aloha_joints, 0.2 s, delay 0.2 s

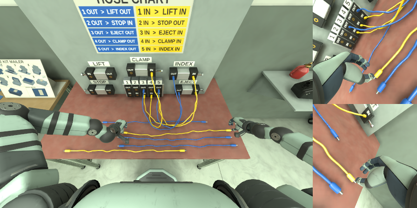R joints 121 89 25 101 18 14 -89, 424 -482 881, 1 -8 -100, 100 1 1, 21, tips 13 23 105, 20 56 105, 5 56 105, -8 34 55. L joints 98 49 39 128 23 54 -50, 406 204 881, 3 8 -100, -99 17 -2, 21, tips 13 -23 105, 20 -56 105, 5 -56 105, -8 -34 56. Torso joints 822. Base. Head 0 54. Camera 125 -2 1546, 58 0 -81, 0 -100 0
[1.710, 0.858, 0.681, 2.238, 0.393, 0.945, -0.871, 0.26, 0.013, -0.023, 0.105, 0.020, -0.056, 0.105, 0.005, -0.056, 0.105, -0.008, -0.034, 0.056, 2.106, 1.559, 0.437, 1.762, 0.322, 0.244, -1.553, 0.26, 0.013, 0.023, 0.105, 0.020, 0.056, 0.105, 0.005, 0.056, 0.105, -0.008, 0.034, 0.055, 0.822, 0.000, 0.000, 0.000, 0.002, 0.947]

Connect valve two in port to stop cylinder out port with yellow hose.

[1.673, 0.848, 0.662, 2.209, 0.309, 0.953, -0.934, 0.27, 0.012, -0.023, 0.105, 0.020, -0.056, 0.105, 0.006, -0.056, 0.105, -0.008, -0.034, 0.056, 2.057, 1.507, 0.396, 1.739, 0.231, 0.234, -1.522, 0.26, 0.013, 0.022, 0.104, 0.020, 0.056, 0.105, 0.005, 0.056, 0.105, -0.008, 0.034, 0.056, 0.822, 0.000, 0.000, 0.000, 0.002, 0.947]
